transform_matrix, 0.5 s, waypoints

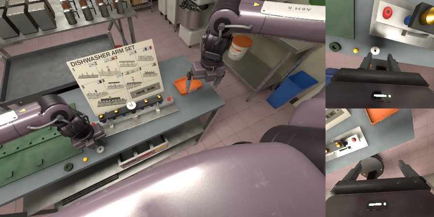R 419 -332 1023, -1 0 -100, -26 -97 0, 110. L 415 158 864, 3 -2 -100, 15 -99 2, 46. Base. Camera 119 -28 1477, 49 -21 -85, -39 -92 0
right matrix: 0.967 -0.257 -0.006 0.419 -0.257 -0.967 0.000 -0.332 -0.005 0.002 -1.000 1.023; gripper: 0.110
left matrix: 0.988 0.150 0.028 0.415 0.150 -0.988 -0.018 0.158 0.025 0.022 -0.999 0.864; gripper: 0.046
base: 0.000 0.000 0.000

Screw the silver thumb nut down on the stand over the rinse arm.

right matrix: 0.967 -0.256 -0.006 0.419 -0.256 -0.967 0.000 -0.331 -0.006 0.001 -1.000 1.023
left matrix: 0.955 0.296 -0.001 0.411 0.296 -0.955 -0.003 0.173 -0.002 0.003 -1.000 0.854
